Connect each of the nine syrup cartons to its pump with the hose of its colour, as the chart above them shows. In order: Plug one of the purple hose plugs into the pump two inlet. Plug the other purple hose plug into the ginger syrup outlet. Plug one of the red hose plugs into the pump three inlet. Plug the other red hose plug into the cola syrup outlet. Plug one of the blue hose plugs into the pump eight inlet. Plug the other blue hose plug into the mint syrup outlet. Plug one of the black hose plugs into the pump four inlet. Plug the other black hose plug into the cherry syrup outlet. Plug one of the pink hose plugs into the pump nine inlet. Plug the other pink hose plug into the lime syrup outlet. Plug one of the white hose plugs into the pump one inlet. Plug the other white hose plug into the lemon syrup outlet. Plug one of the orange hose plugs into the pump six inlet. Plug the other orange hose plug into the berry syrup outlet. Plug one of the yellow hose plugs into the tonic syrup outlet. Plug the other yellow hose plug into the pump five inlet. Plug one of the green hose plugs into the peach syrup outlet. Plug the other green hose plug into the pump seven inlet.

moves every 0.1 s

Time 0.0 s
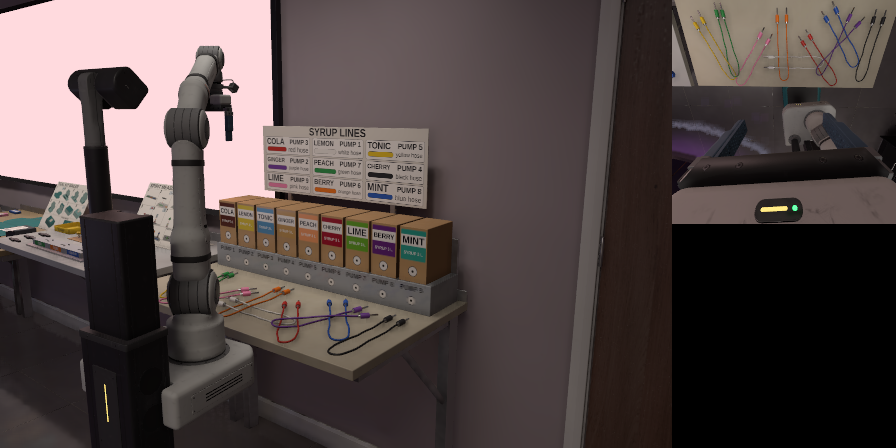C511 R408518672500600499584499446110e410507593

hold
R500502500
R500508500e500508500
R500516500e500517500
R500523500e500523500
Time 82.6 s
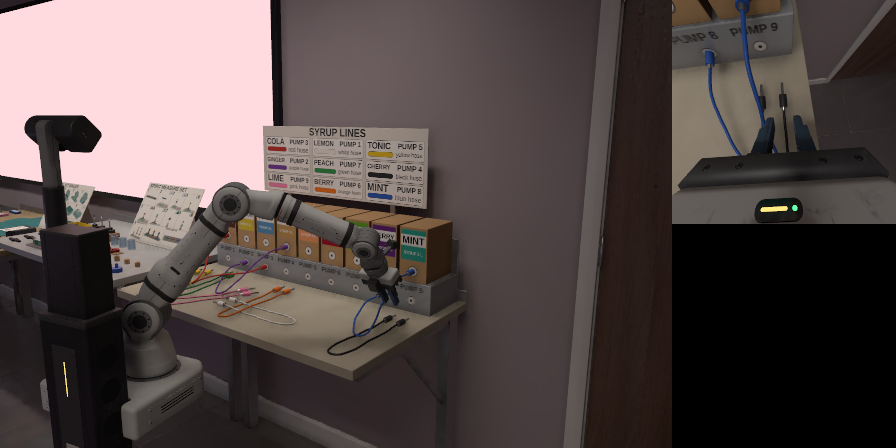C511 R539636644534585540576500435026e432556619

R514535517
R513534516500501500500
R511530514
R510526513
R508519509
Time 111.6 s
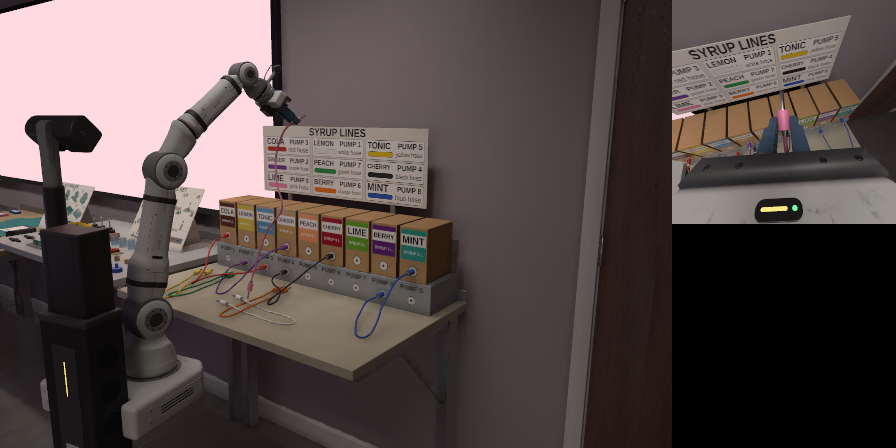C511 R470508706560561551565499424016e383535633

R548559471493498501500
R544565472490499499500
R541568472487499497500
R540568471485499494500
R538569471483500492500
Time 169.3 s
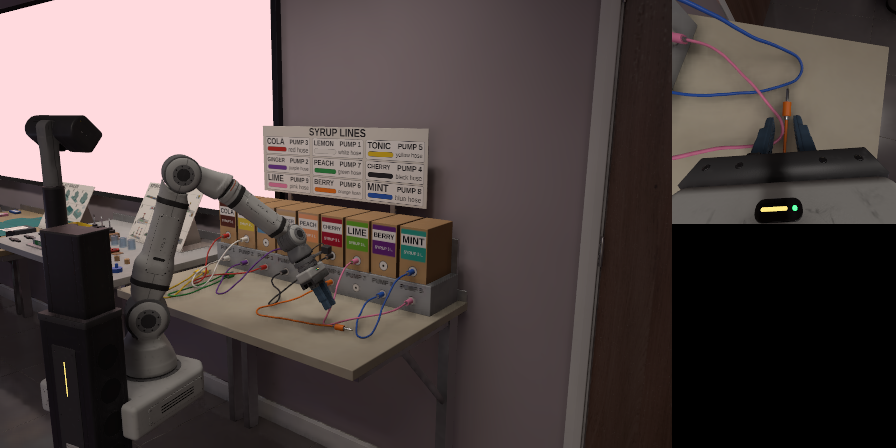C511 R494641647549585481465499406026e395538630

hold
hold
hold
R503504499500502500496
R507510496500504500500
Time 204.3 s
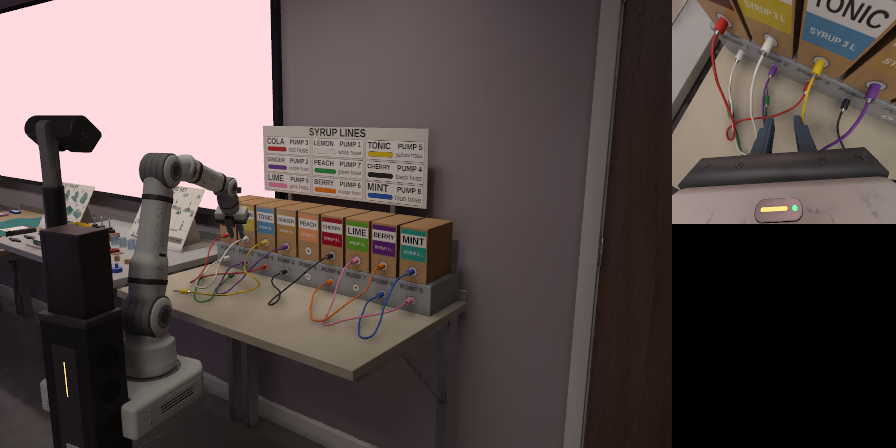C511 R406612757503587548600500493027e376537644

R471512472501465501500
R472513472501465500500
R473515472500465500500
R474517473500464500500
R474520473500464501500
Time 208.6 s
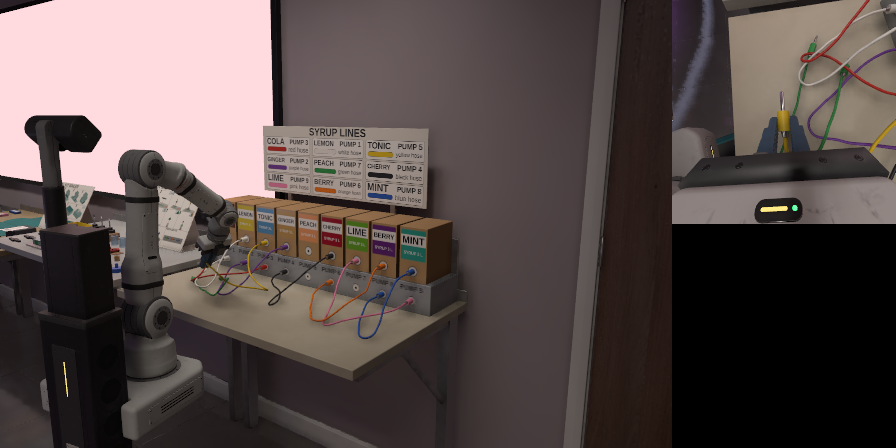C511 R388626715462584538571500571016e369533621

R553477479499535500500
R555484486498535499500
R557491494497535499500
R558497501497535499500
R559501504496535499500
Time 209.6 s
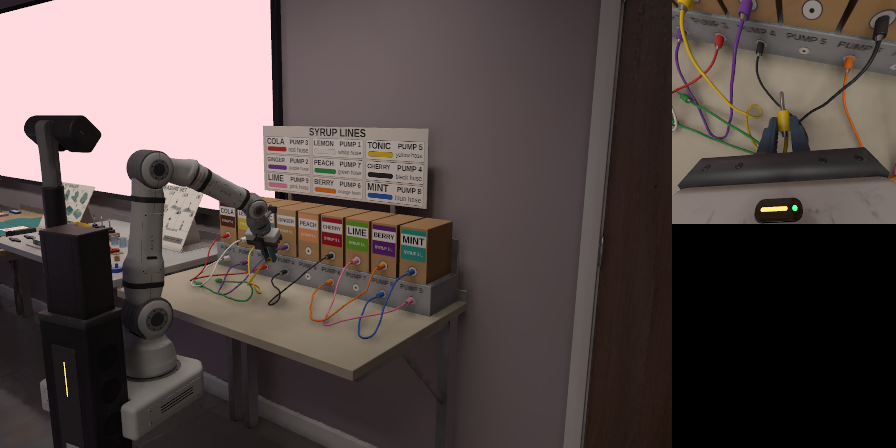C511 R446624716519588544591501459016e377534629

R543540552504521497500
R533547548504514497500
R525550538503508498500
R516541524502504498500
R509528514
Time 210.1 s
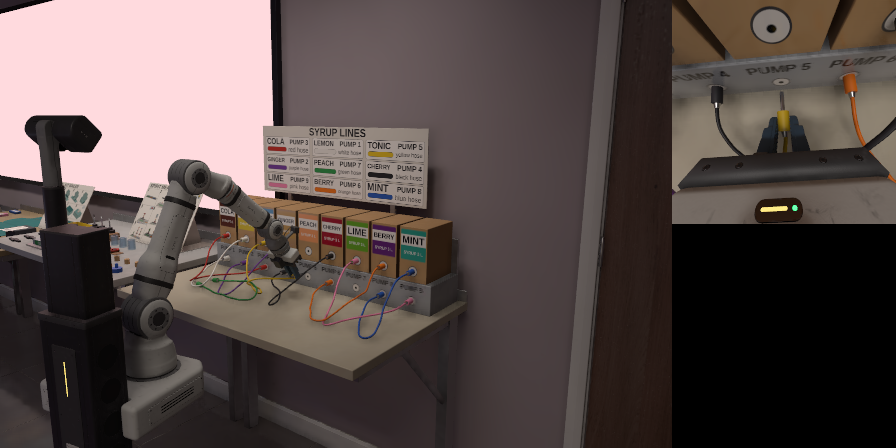C511 R462645736532585542579501438016e395543652

R503514506
hold
hold
hold
hold
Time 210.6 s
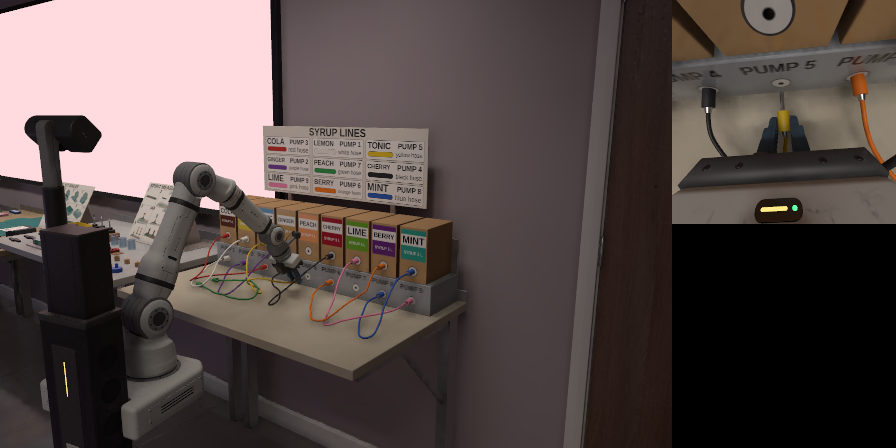C511 R463648738533585542579500438016e397544655

R501500502
R502499503
R503499504
R504499504
R504500505
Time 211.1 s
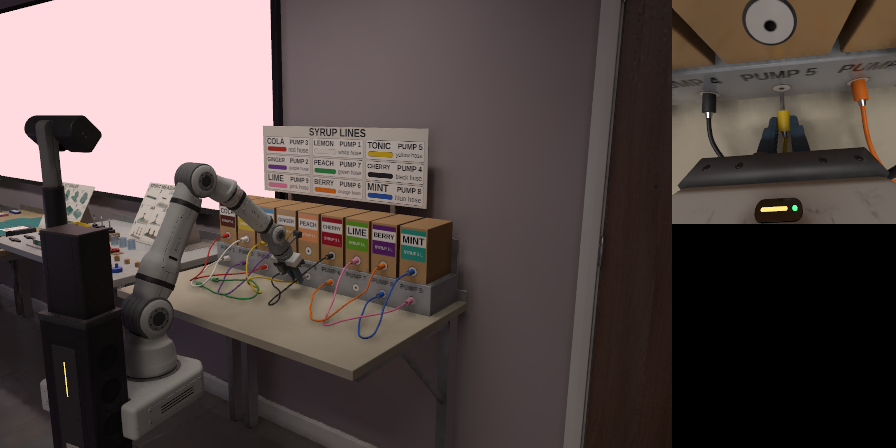C511 R465648739533585542579500438016e398545656

R504500505
R503500505
R503499504
R504500505499500501500
R504500505
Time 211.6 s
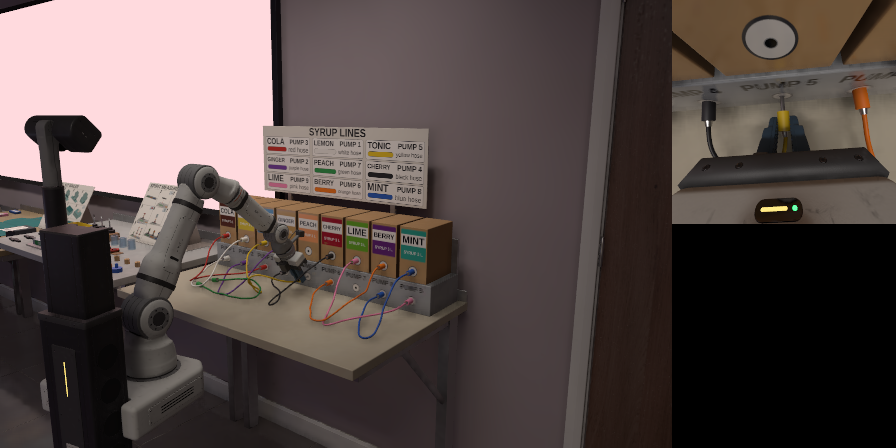C511 R467648742532585541579500438016e399546657

R504501505500500500500
R504501505
R505501507
R506501508
R506502508
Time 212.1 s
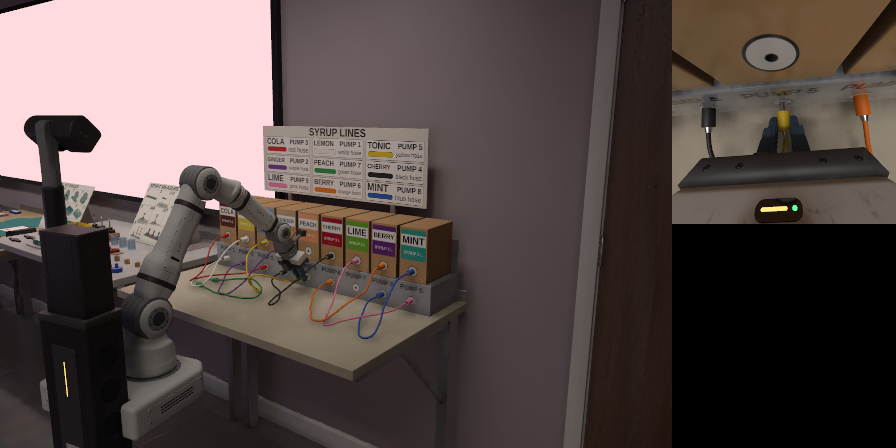C511 R468648743532586541579500438016e400547659

R506501508
R507501509
R508501510
R508501511501500499500
R507502510
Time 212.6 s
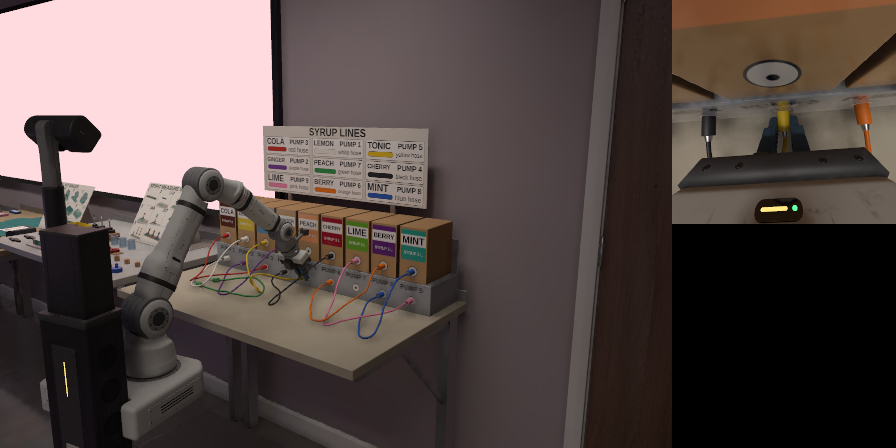C511 R470648746532586541579500438016e402549661

hold
R504501505
hold
hold
R501502502
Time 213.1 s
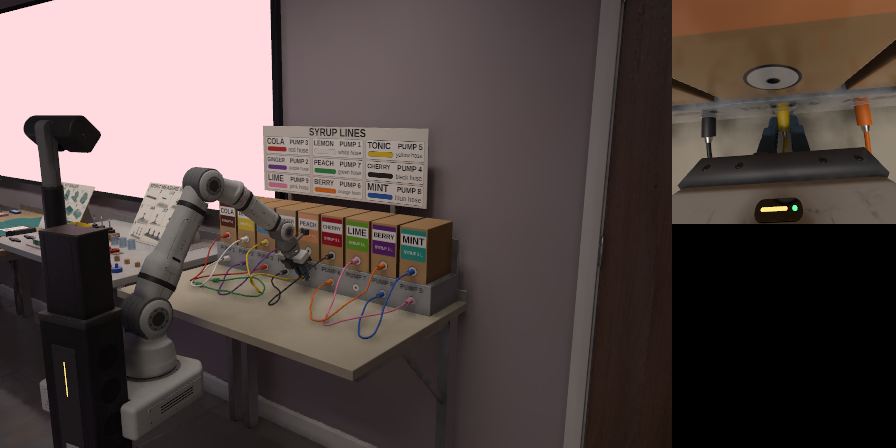C511 R470648746531586540579500438016e402549661

R500502500
R499501500
hold
hold
R499501500500500500511
hold
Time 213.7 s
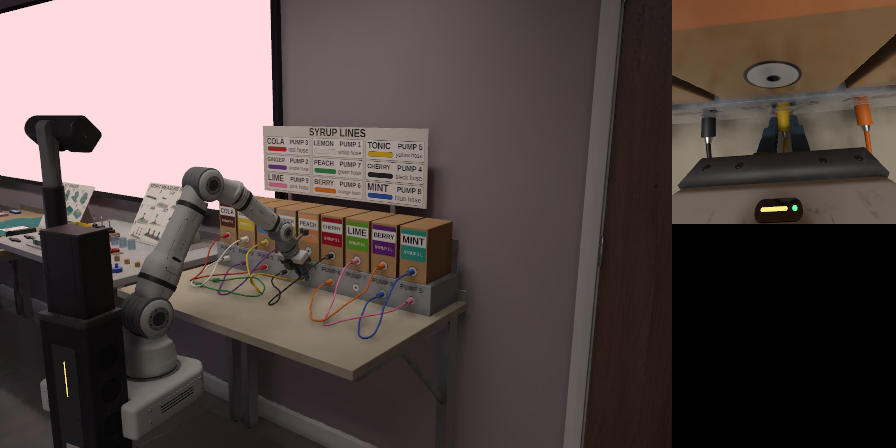C511 R470648746532585541578500438019e402549661

hold
hold
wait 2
R498493497
R495483495499500501500
R487467492
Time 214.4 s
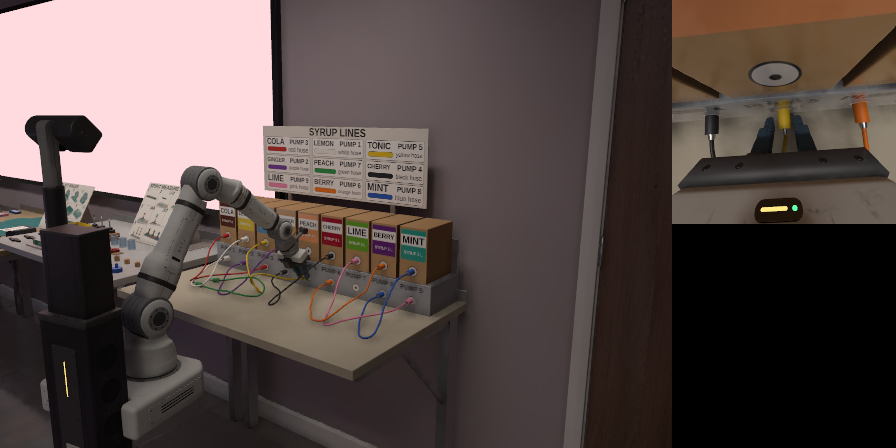C511 R469645745532586541578500438027e400547659

R479455492499499500500
R468448495499493500500
R459448499499487501500
R449454504498478502500
R443461507496472502500
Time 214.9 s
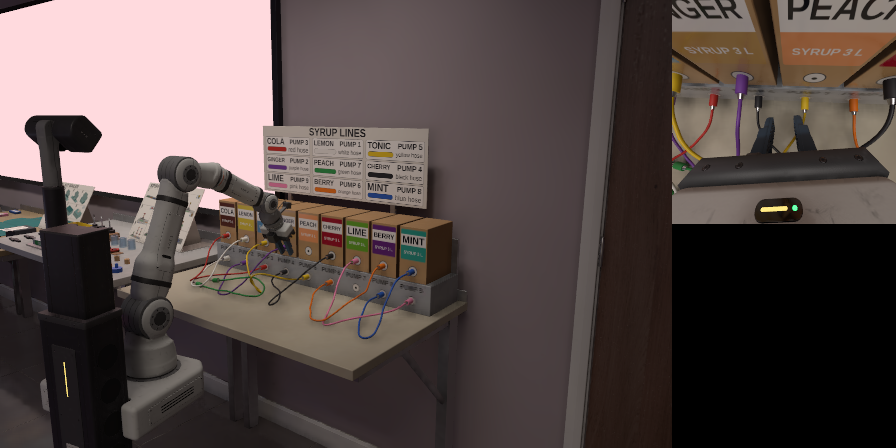C511 R451621743524587544588500453027e387539646

R440472510495467502500
R441482511495466502500
R442492510496465502500
R444500510496465501500
R446509510495465500500
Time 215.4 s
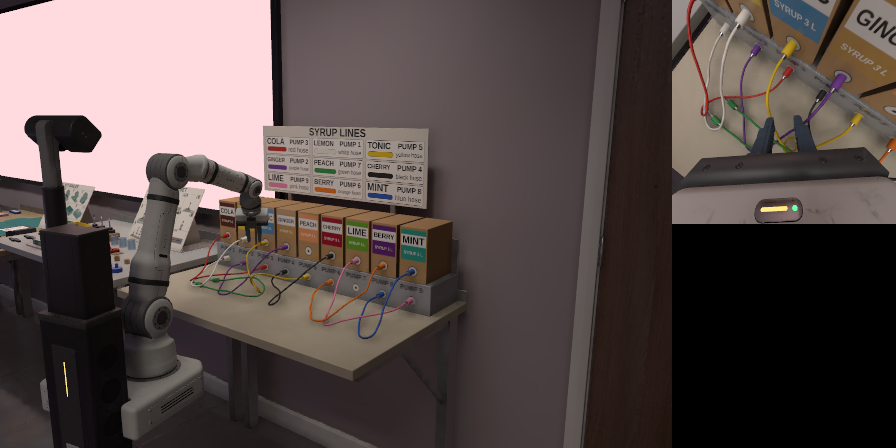C511 R422613748496591542600500510027e382537644

R447516510495465500500
R448526510496465499500
R450534510496466499500
R457542509497471498500
R466544509498478499500
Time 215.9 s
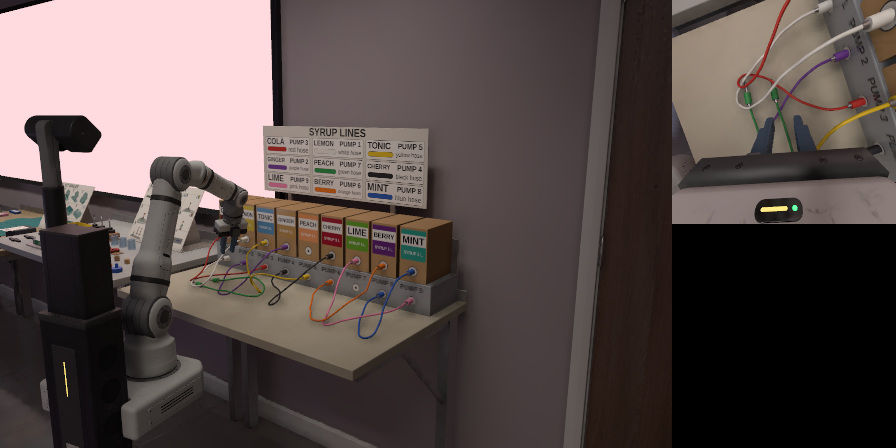C511 R396627753477594527577501563027e381541655

R478536506499487499500
R488524505
R496511502
R499503500
hold
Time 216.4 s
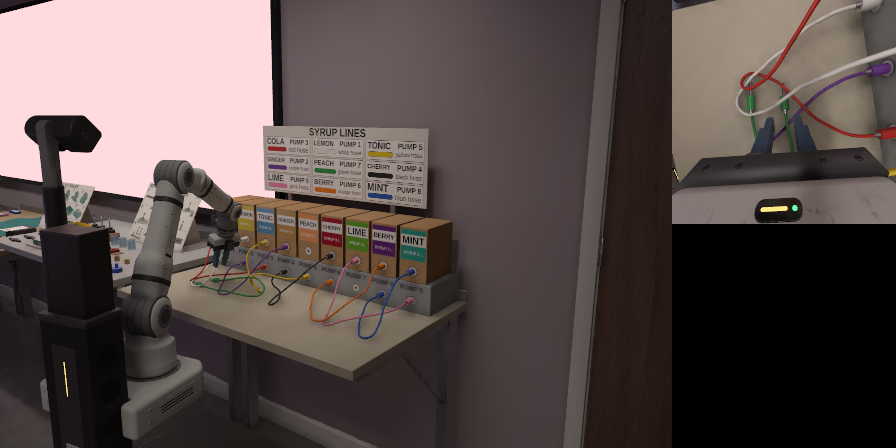C511 R390638755475594523569501572027e381543661

hold
R499506502500500500495
R497513503
R494522506
R492528507
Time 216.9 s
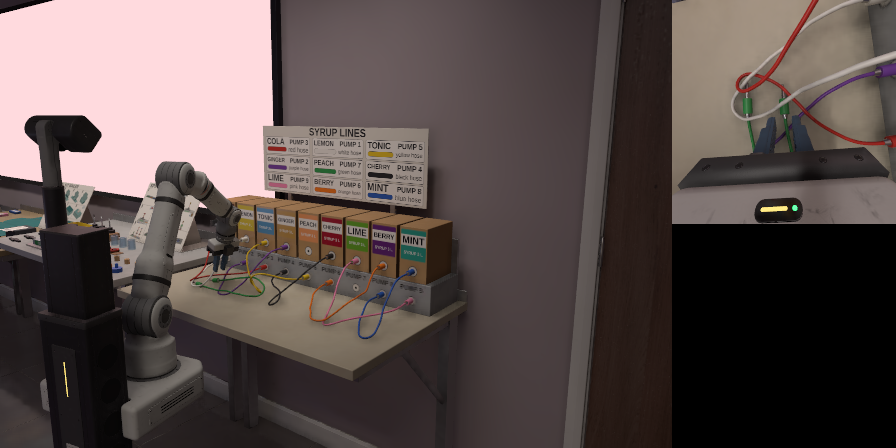C511 R388644757475594523569501572022e381545664

R492531508
R492530508
R494523505
R496515503
R498506501
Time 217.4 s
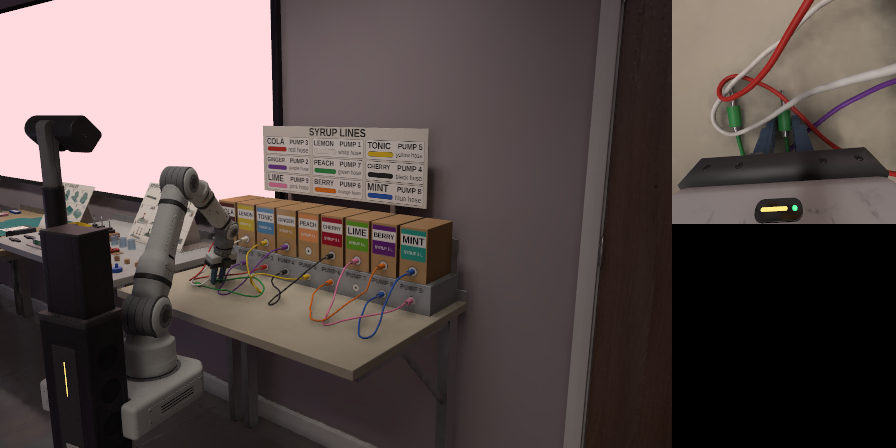C511 R386656760475594523569501572022e381549671

hold
R499501501500499500478
hold
R499501501500500500500
hold
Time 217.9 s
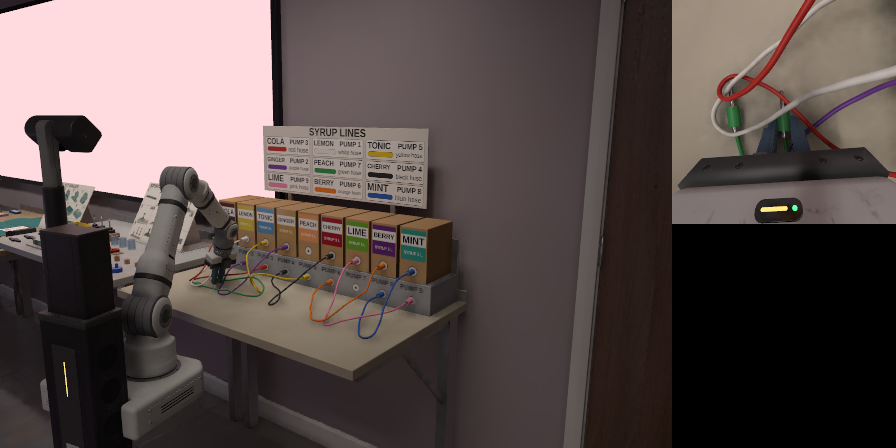C511 R385656760476594523569500572016e381549672

hold
hold
hold
hold
R501493498
R503483494
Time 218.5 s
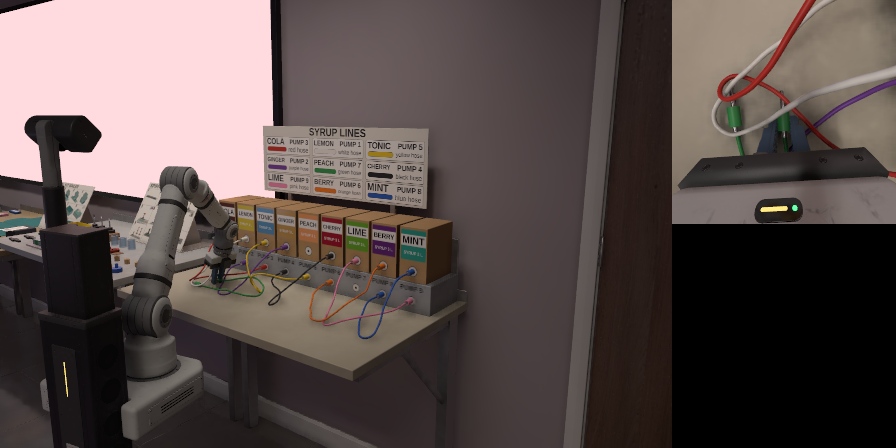C511 R385655760476594523569501572016e381549671

R509465487501502501500
R515451479502505501500
R524444472504511503500
R531446466506517505500
R538449463509521507500
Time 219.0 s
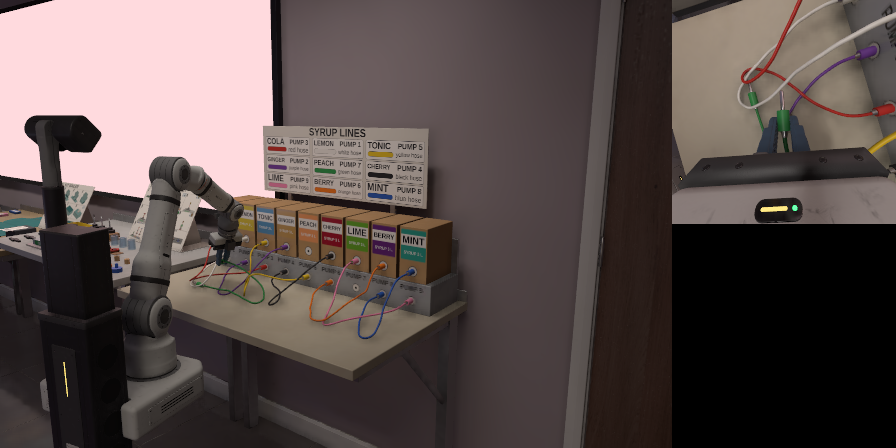C511 R395632748476592532579500561016e380539651

R543453462510525506500
R549460462508529504500
R555469463505533502500
R559479464502535501500
R561486467501537500500
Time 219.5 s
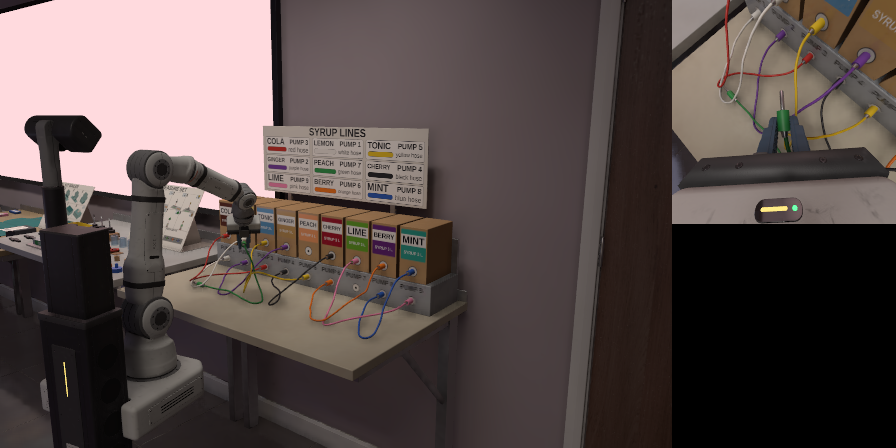C511 R420613729493585553599501513016e374534627

R562494473500538500500
R563501483499537500500
R562514503499536500500
R559526522499533499500
R550531536499525499500
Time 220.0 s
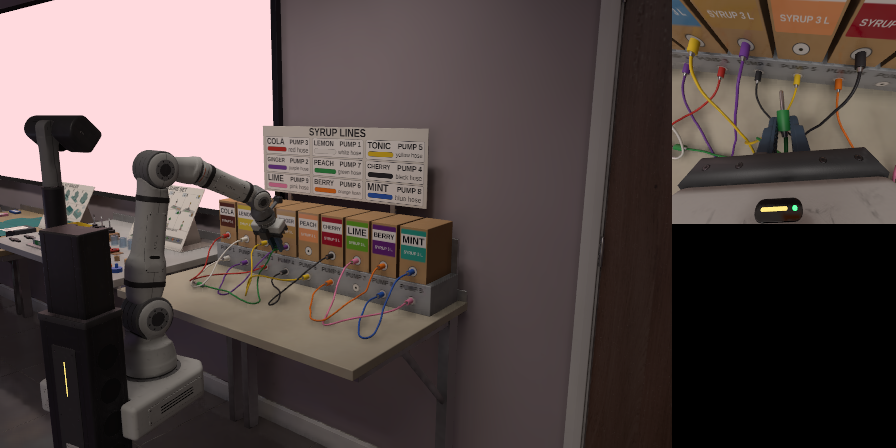C511 R451617725525585547587501451016e380535632

R540529540500516499500
R526521534500508499500
R515513524500503499500
R506506513
hold
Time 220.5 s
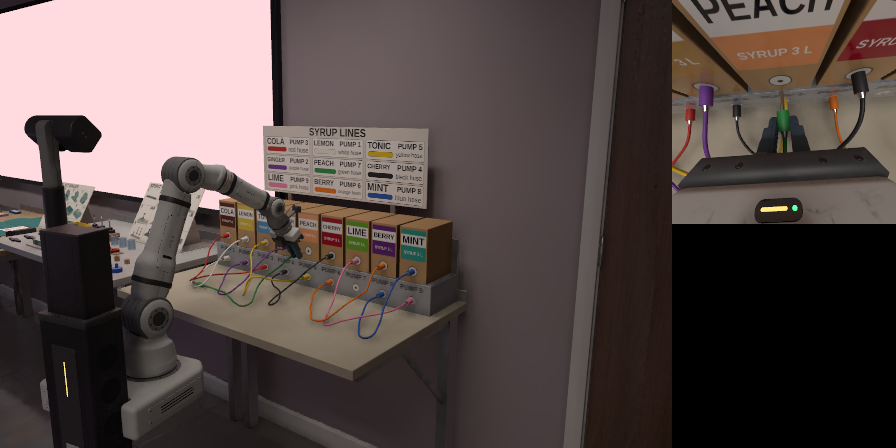C511 R464626739532585542579500438016e391540648

hold
hold
hold
R501499502
R503499504
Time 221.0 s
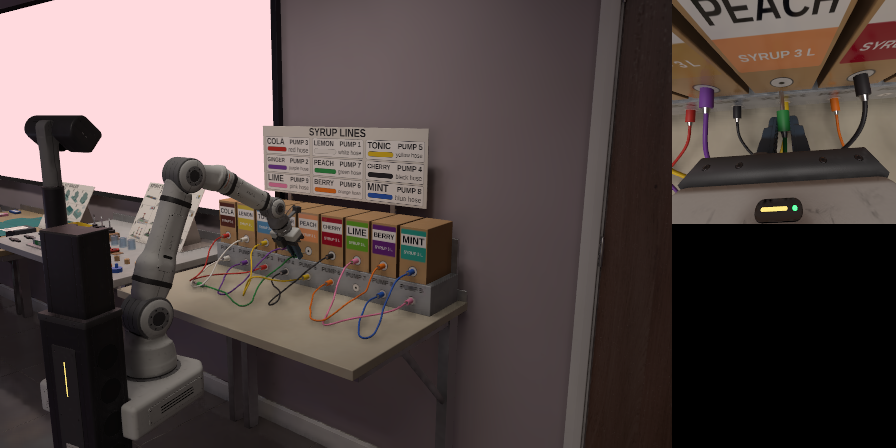C511 R464626740533585542579500439016e392541648

R504499505
R503500505
R503499505
R503499505
R504500504
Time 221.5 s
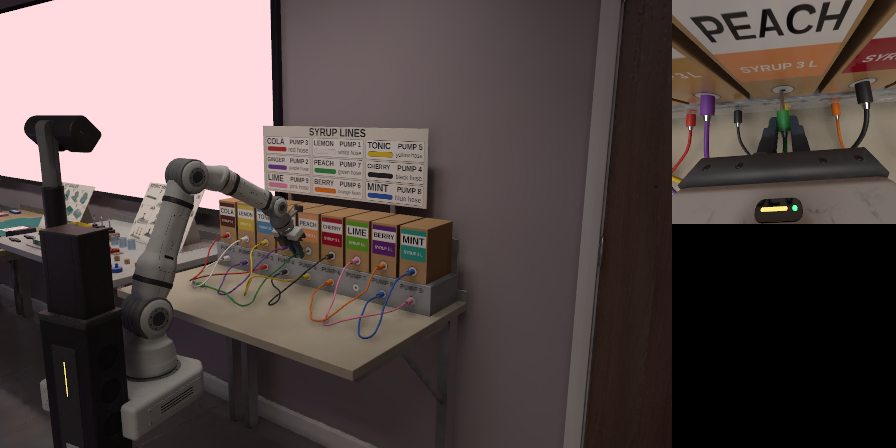C511 R466625741532585541579500439016e393542650

R505500506
R507500508
R508500510
R510501512
R500503501500500500500
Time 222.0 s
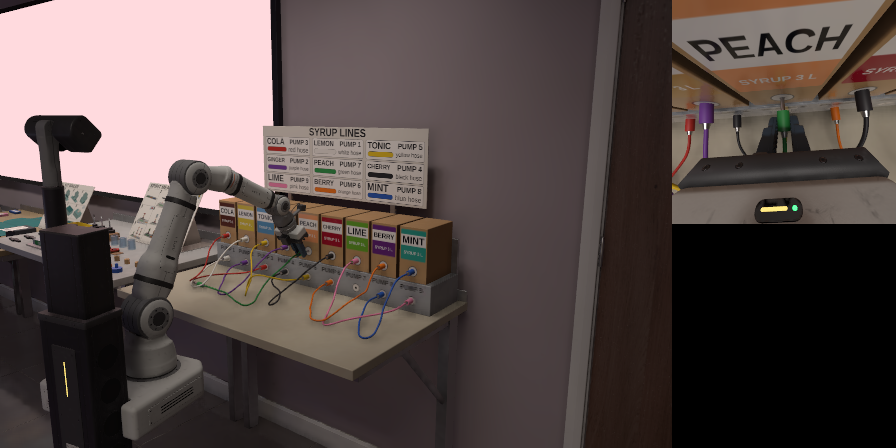C511 R468626744532585541579500438017e395543652

hold
hold
hold
hold
hold
R499499500
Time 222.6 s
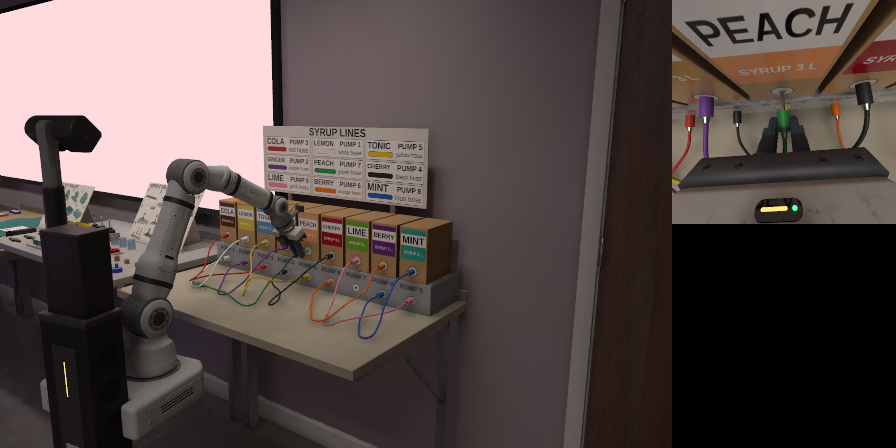C511 R466626742532586540579500438016e394542651

R498499499501499500500
R497499497
R495499494500500500500
R495500493
R496500495
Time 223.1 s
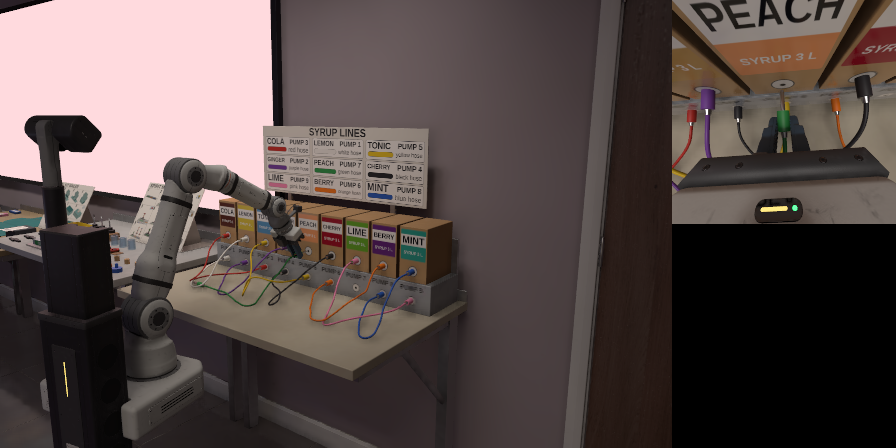C511 R464626740531586541579500439016e392541649

hold
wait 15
R500499500
R502498501498499501500
R503498501496499503500
R504498502496499503500
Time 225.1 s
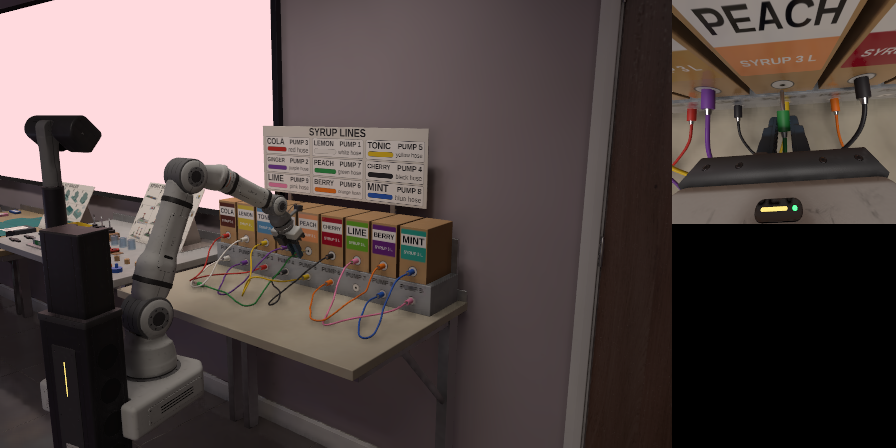C511 R465625740530587539579500439016e393541649

R503499503498499502500
R503499504
R504500504
R504500504
R504500504
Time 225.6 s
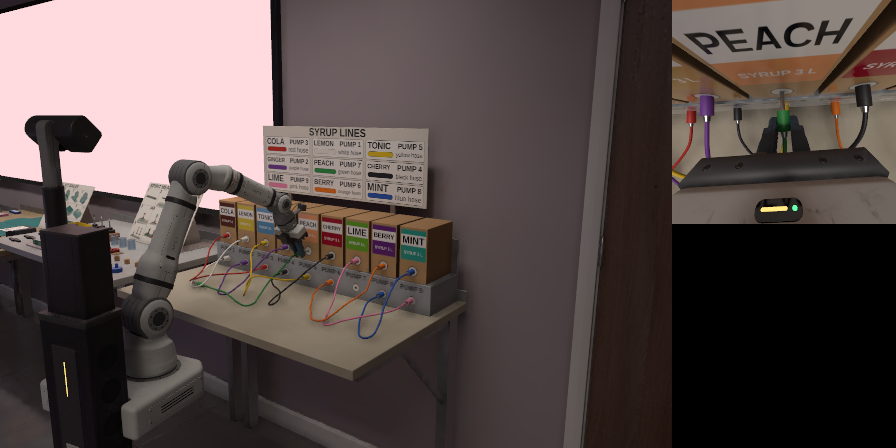C511 R467625742528588538580501440016e395543652

R504499505
R504499505
R503499505
R504499506
R505499507
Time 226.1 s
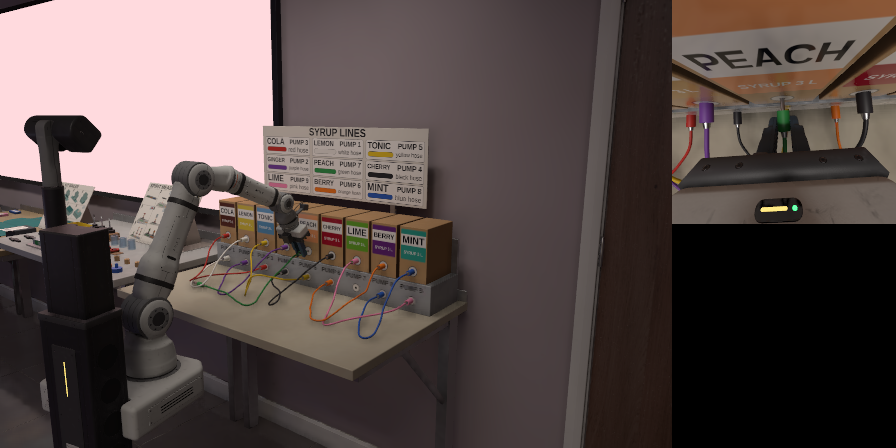C511 R468625744527589537580501440016e397544654

R505499507
R504499506
R505499508
R506499509
R507500510501500499500
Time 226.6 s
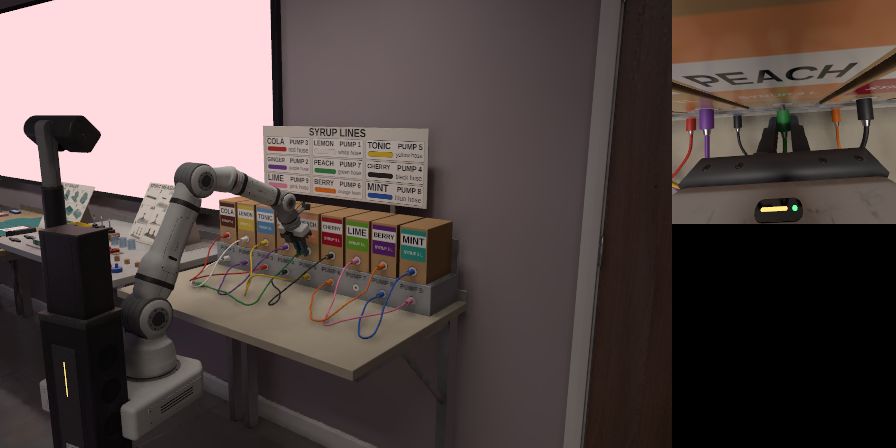C511 R470625746527589536580501440016e398545656

R506500508
R504500506
hold
hold
R501500502
R500500500
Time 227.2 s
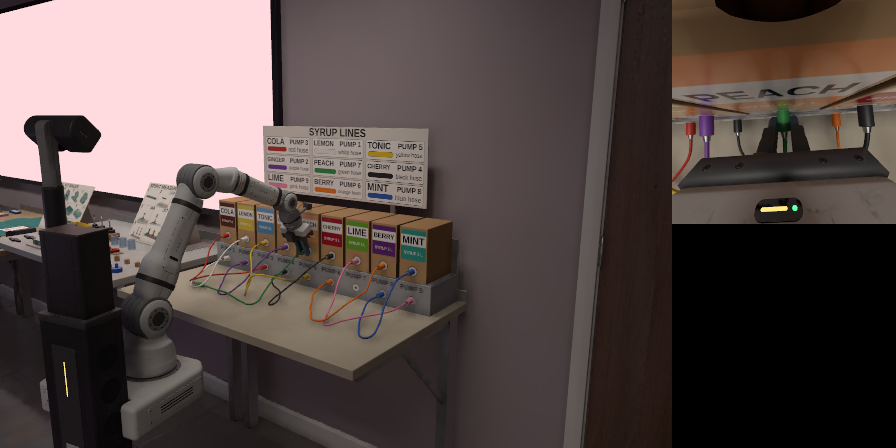C511 R471625747527589537580500439016e399546657

R499500500
hold
hold
R499499500500500500510
hold
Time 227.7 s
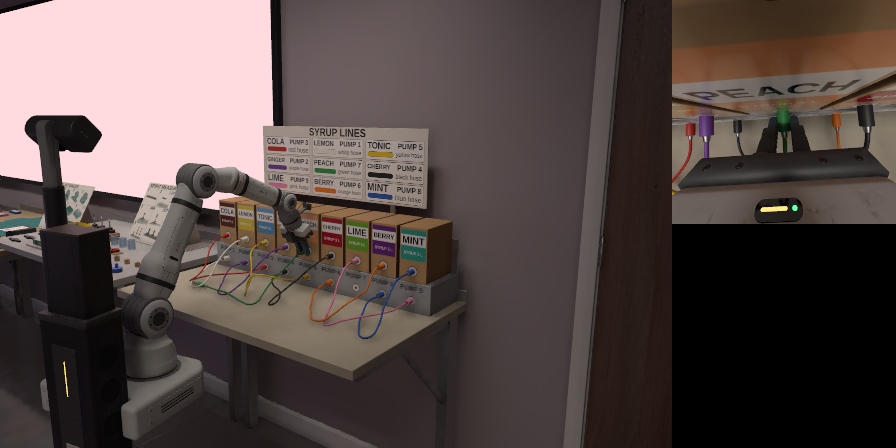C511 R470625747528589537579500439022e398546656

hold
R500500499
hold
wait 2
R498492498
R493483495
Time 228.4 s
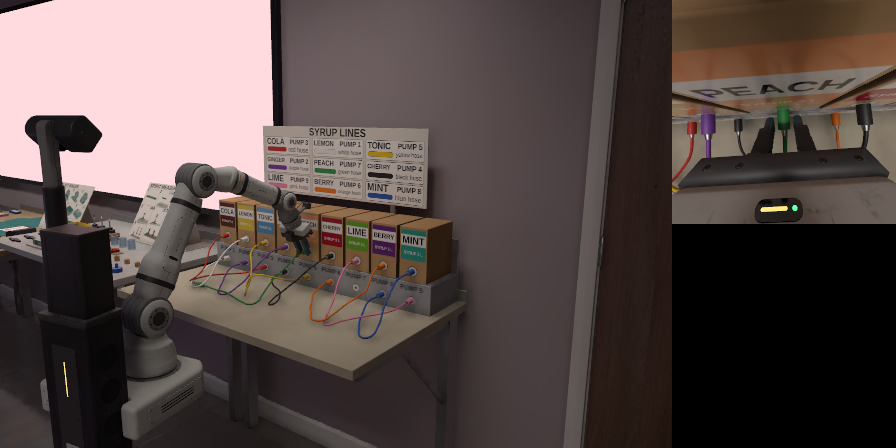C511 R470623746528589537580500439026e398545656

R480471490500498500500
R464467487500494500500
R446473488500483500500
R434486491500472500500
R430500494500465500500
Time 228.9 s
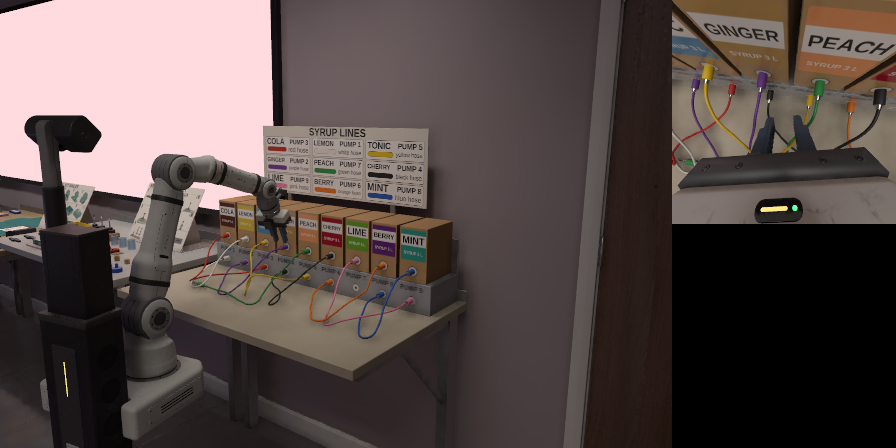C511 R446612741517588544593500464026e386538643

R432507496501463500500
R434513497501463500500
R436517498501463501500
R437522498501462501500
R439525498501462501500
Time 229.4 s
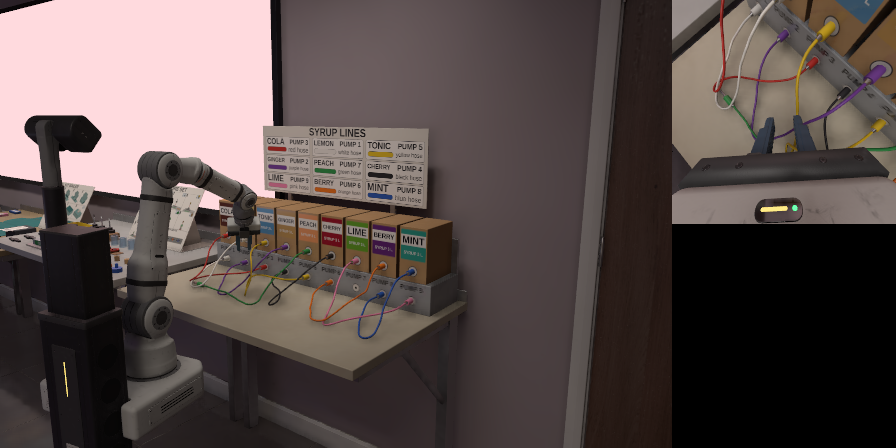C511 R413620740486588546596500528026e378535637

R440530498501462501500
R441534498501463501500
R446539500501467501500
R453541502500473501500
R468535504500483501500
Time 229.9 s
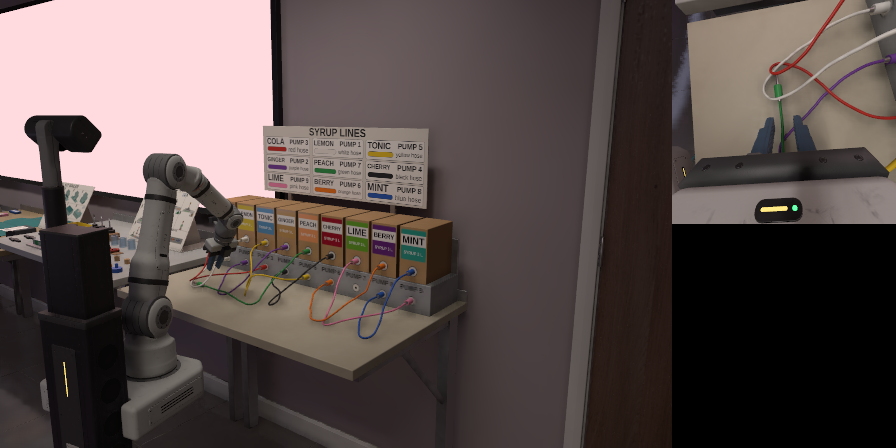C511 R386638740462587532566501575026e379538646

R483524505
R493511502
hold
R500500500500500500500
hold
R501501500
